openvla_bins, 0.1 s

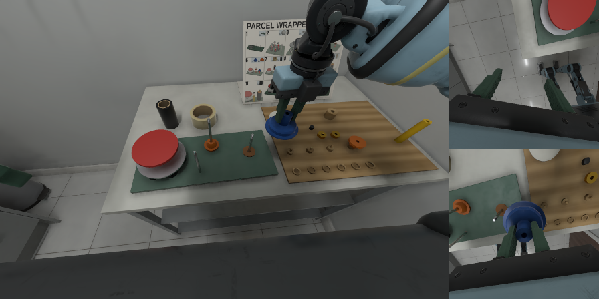R 160 -86 391, 0 58 81, 99 -11 8, 27. L -343 30 223, 3 50 87, 95 25 -18, 80. Base. Head -5 54. Camera 440, 0 -58 -81

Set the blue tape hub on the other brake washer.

115 128 129 128 126 126 45 128 128 128 128 128 128 186 128 128 128 128 128
